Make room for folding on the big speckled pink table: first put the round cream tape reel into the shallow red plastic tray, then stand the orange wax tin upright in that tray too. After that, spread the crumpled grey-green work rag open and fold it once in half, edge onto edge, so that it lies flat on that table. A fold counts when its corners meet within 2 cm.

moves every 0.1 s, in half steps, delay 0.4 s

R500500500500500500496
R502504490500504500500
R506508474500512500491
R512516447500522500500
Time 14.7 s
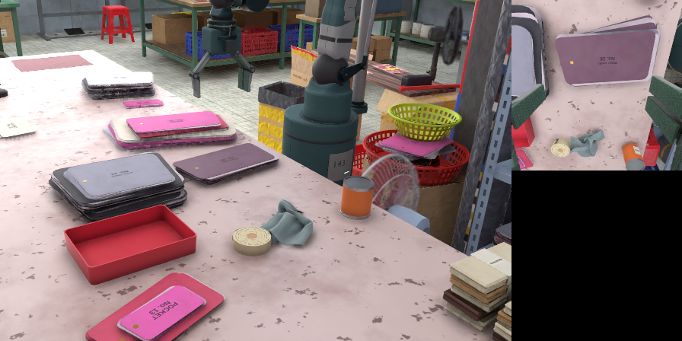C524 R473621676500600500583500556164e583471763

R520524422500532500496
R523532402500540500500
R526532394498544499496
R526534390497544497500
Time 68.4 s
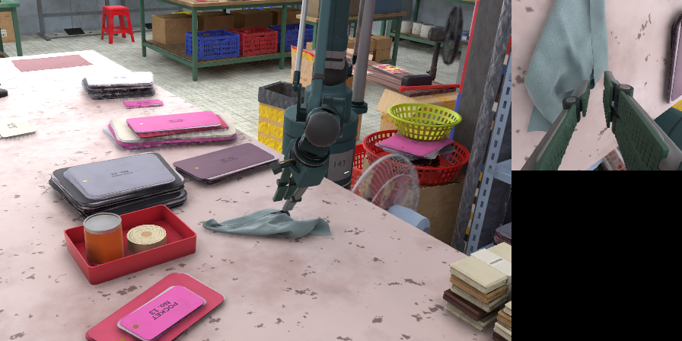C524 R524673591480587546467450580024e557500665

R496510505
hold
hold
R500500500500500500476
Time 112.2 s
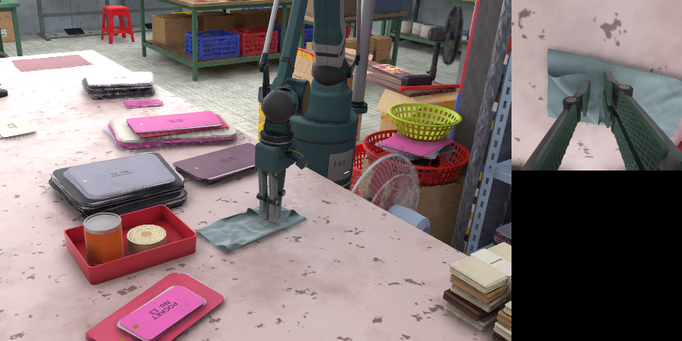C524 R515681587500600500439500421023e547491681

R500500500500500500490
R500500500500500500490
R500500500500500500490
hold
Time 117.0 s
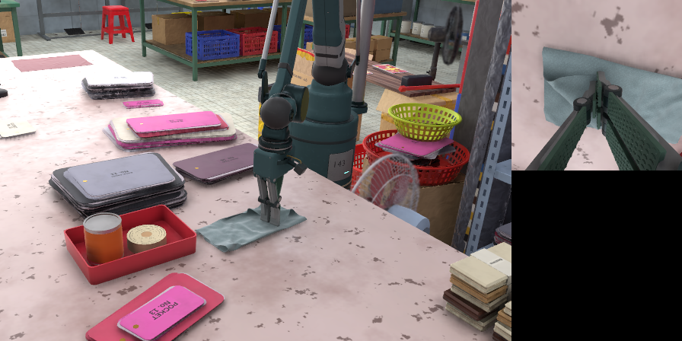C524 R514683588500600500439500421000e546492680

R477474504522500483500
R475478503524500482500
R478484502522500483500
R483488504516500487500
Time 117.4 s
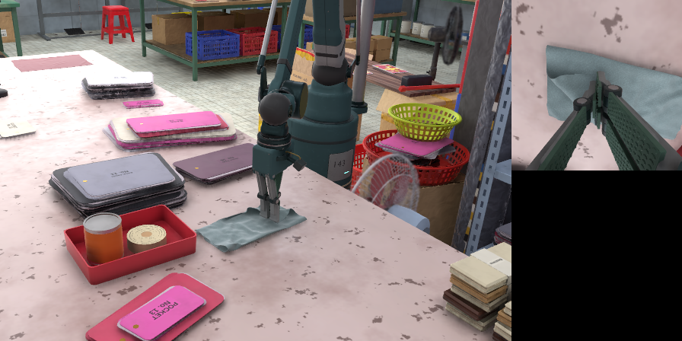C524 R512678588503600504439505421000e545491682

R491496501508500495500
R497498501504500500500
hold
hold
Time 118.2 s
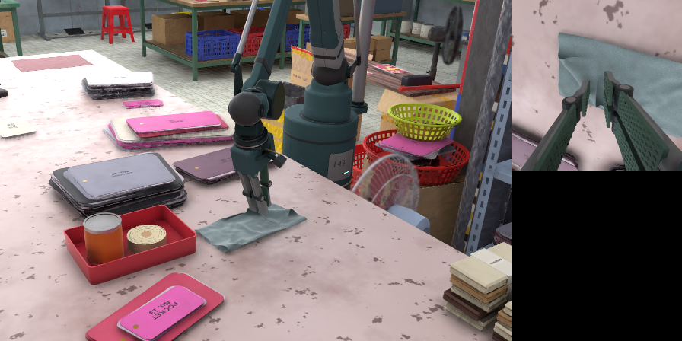C524 R507673589517596522441528424024e538496676

R526522504480498514500
R520526504484498513500
R512528503491500507500
R506528502495500502500
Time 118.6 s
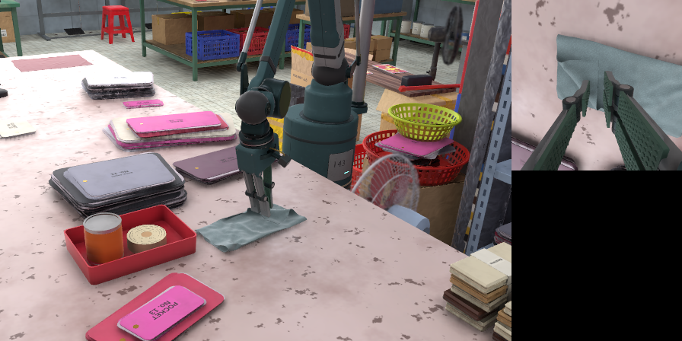C524 R510675589511598515441518422025e543492680

R500520500
R500512500500500500500
hold
hold
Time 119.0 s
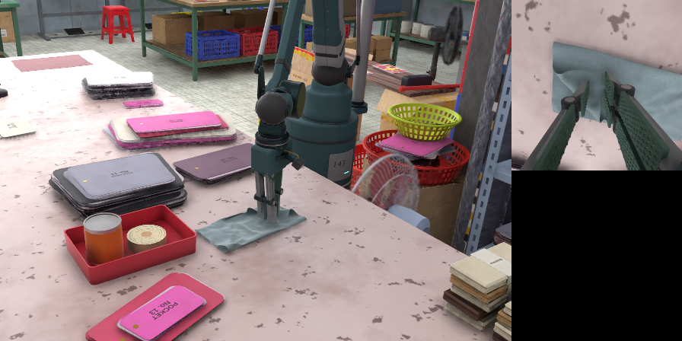C524 R514681590503600505440505420027e545492681

hold
hold
R500504500500500500491
hold
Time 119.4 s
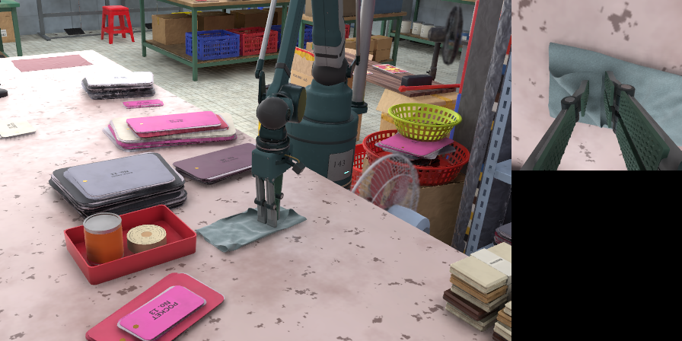C524 R514683590503600504440505420027e545492680

hold
hold
hold
hold
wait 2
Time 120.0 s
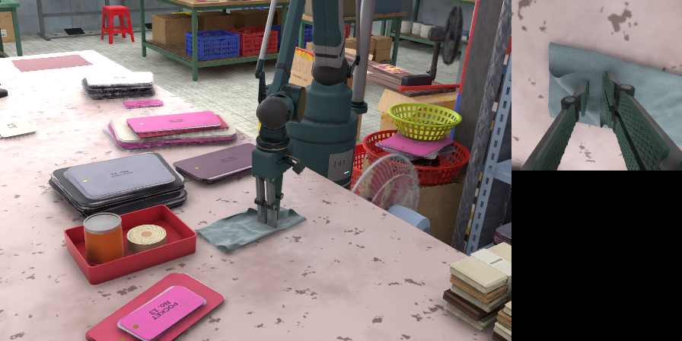C524 R514683590503600504440504420018e545492680

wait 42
R500502500502500501495
hold
hold
R501504503
hold
hold
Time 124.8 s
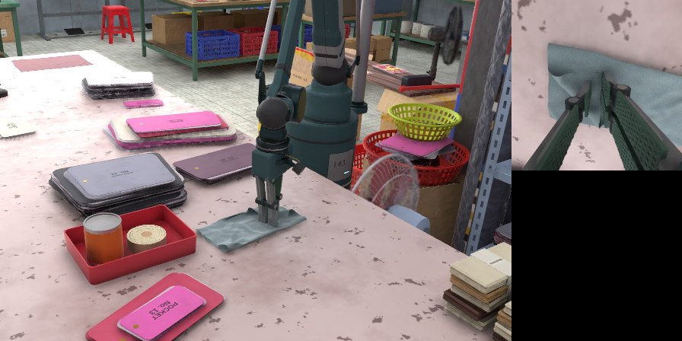C524 R514683590502600504440505420018e545493680

R500502500501500498500
hold
hold
hold
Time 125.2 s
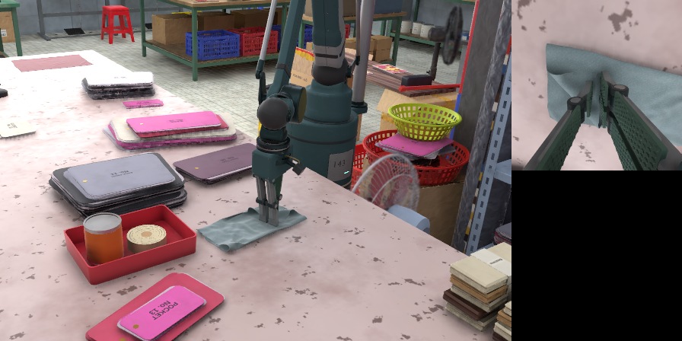C524 R514684590502600504440505420013e545493680

hold
hold
hold
hold
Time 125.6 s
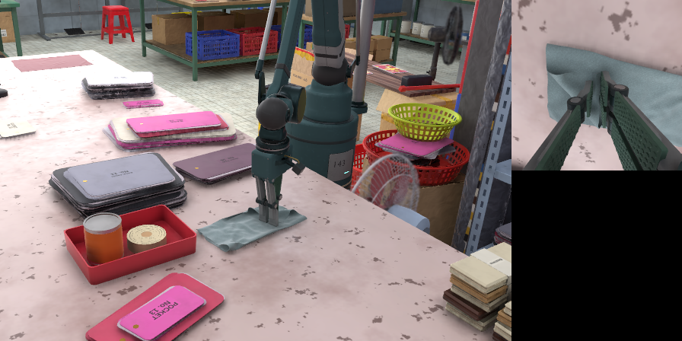C524 R514683590503600504440505420013e545493679

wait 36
R500502500500500500494
R500502500500500500494
R500502500500500500494
hold
hold
R500502500500500500495
hold
hold
hold
hold
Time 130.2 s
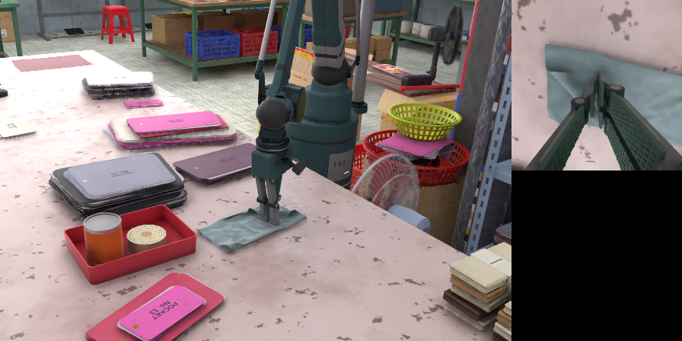C524 R514684590503600504440505420002e545493679

R501494503500498500500
R500486504497496501500
R498476510494492504500
R497470514494486504500
R499466519492474505500
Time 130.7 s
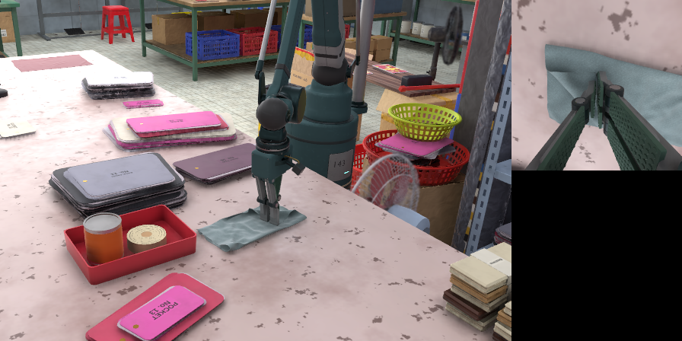C524 R514683590503600504441505419002e545492680

R499468523490462505500
R498470527488454504500
R496474526488454504500
R498480521492464503500
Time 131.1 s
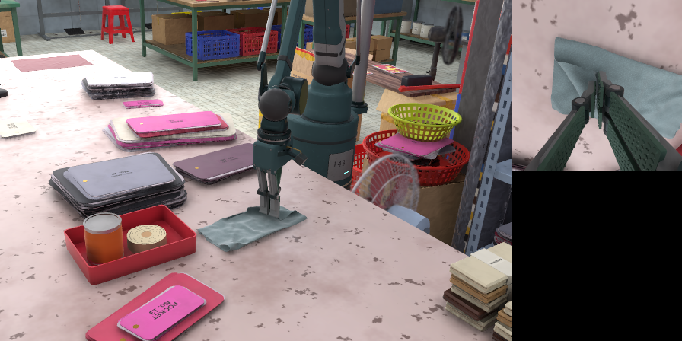C524 R513677593500600500451500413002e548487688

R499488514495476502500
R500496506497488501500
R499500502500496500500
hold
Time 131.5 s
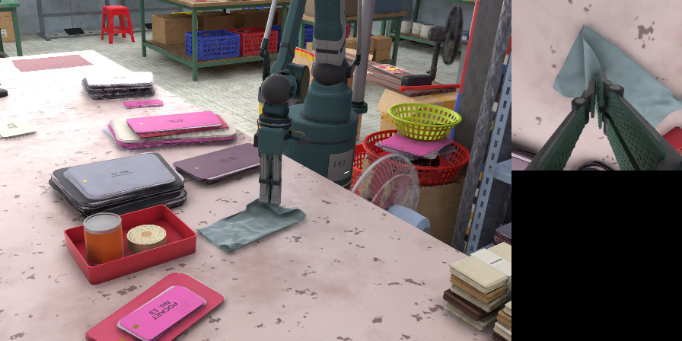C524 R513671599498600491481491402002e550482699

R500500500
hold
R500500500500498500500
R500500504496490499500
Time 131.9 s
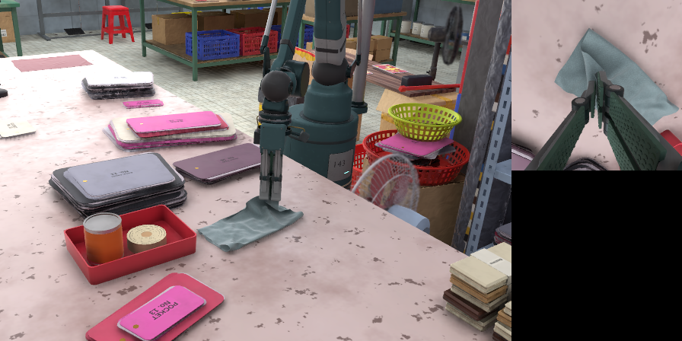C524 R513671599499600490487490401002e550481700

R497502512491478494500
R496504522487464490500
R495504528483454489500
R496504533480448486500
R494508532481446484500
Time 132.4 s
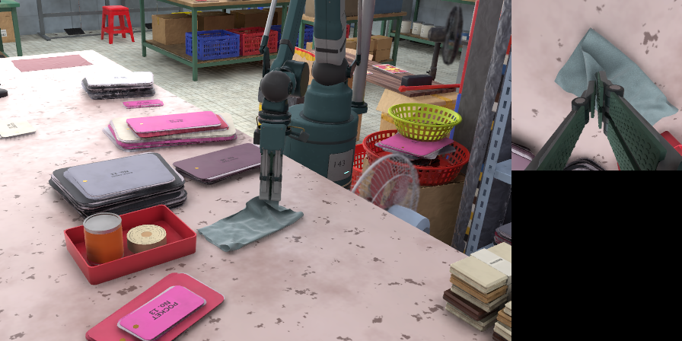C524 R513671601501599488495488401002e550481702

R491512529483446483500
R492516527485448483500
R491520524485452483500
R492520520488458482500
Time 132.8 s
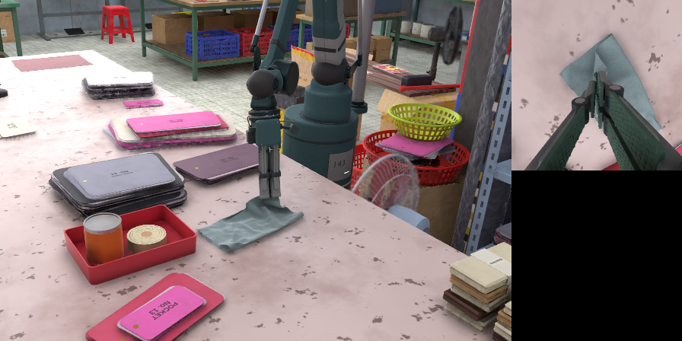C524 R512672606515596477526474407002e544481705

R494516515492468486500
R496510509497478492500
R499504504500488496500
hold
